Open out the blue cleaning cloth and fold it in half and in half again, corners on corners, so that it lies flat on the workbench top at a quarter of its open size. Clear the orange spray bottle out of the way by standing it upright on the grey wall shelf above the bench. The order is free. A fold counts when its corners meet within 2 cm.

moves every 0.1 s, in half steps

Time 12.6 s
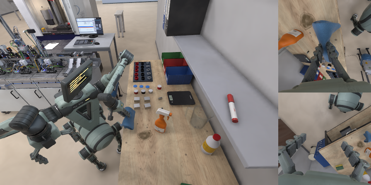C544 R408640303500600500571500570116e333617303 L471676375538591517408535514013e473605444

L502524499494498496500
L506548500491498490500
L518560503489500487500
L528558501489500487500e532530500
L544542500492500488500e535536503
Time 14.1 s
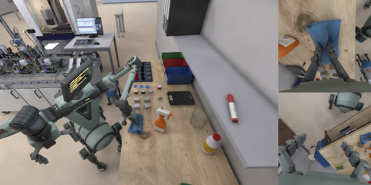C544 R408640303500600500571500570116e333617303 L486698376528595510404527510013e488621451

L500506500500500519500
L499504498499500511500
hold
L500502500
hold
L498502501
L492500503499500504500
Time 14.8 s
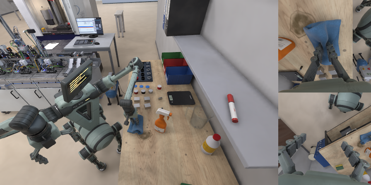C544 R408640303500600500571500570116e333617303 L485699376518598509402517509013e489623452

L486500503498500507500
L486500503497500509500
L486498503499502509540
L490498501499502504540
L497500499499500503540
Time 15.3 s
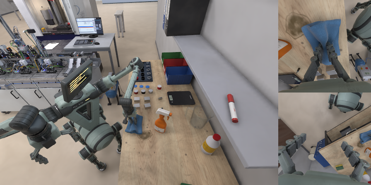C544 R408640303500600500571500570116e333617303 L482699376513599508401512510013e490624454

L502500499501498502540
L500500500501500502540
L500500500500500500539
L500500500
hold
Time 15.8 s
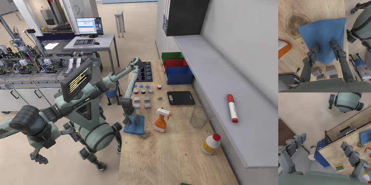C544 R408640303500600500571500570116e333617303 L482699376512599508401512510054e490624454

hold
hold
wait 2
L500476500494494496504
L500448500490488489511
L503432501486480484500e473466528
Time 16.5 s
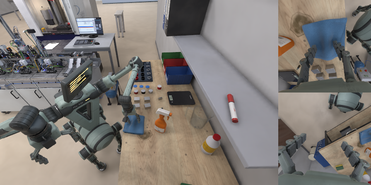C544 R408640303500600500571500570116e333617303 L482693376516599504401516505060e489622456

L509430501481474481518
L522450501476468478500
L532476500470462480516e503514535
L537490498467460482500e512526536
L538494500465460482510e508524537
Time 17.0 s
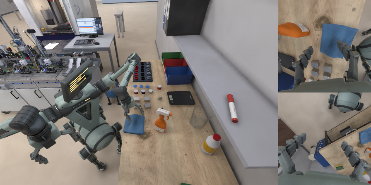C544 R408640303500600500571500570116e333617303 L488682376535593488410530467085e486621466

L537494498461462485500e514534535
L537494498460464488510e514538535
L538496500460464488500
L538494500458466489509
L537494498457468491500
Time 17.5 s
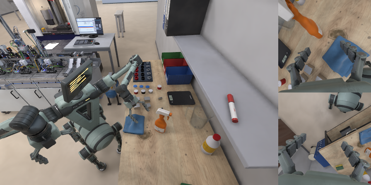C544 R408640303500600500571500570116e333617303 L499680376554579471433520429105e488630476

L537498498457468491507
L537506496461472485500
L534512495468476481503
L529520492477480476500
L524524490483484474500e522516465
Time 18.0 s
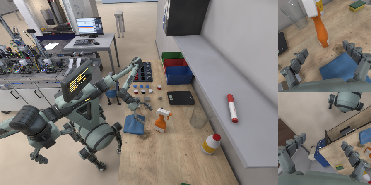C544 R408640303500600500571500570116e333617303 L509682375573558464455501411114e491636477

L518520492489488478500
L513512496491492484500
L506506498
hold
hold
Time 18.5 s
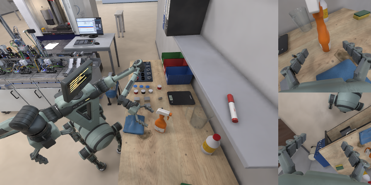C544 R408640303500600500571500570116e333617303 L512685373582546465461499408114e494638471

L518510492499498496495
L539520483497496492486
L551528477499494490500
L555530475496494489477
L550526479497496492500
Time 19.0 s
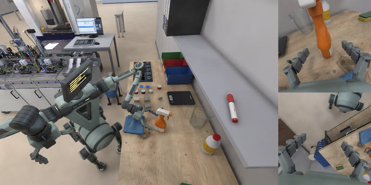C544 R408640303500600500571500570116e333617303 L521690369586540467464500407110e497641465

L543520484499498496480e511528490
L535516486
L530514490
L517504494
hold
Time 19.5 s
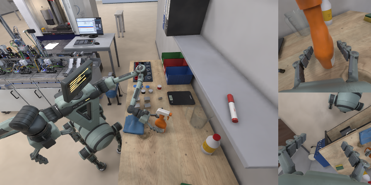C544 R408640303500600500571500570116e333617303 L532695366587537468466501406085e499646463

hold
L500500500500500500460
L500502500500500500460
L500502500500500500460
hold
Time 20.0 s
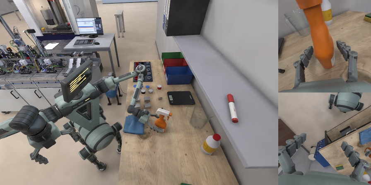C544 R408640303500600500571500570116e333617303 L531695366587537468466501406078e499646463

L500500500500500500460
L500500500500500500460
L500500500500500500460
L500500500500500500490
L500500500500500500490
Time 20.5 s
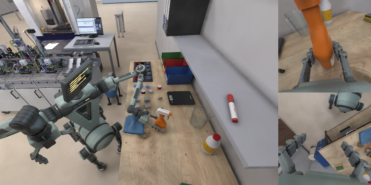C544 R408640303500600500571500570116e333617303 L531695366587537468466500406051e499646463

L500500500500500500490
hold
hold
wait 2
L500474500
L499444503
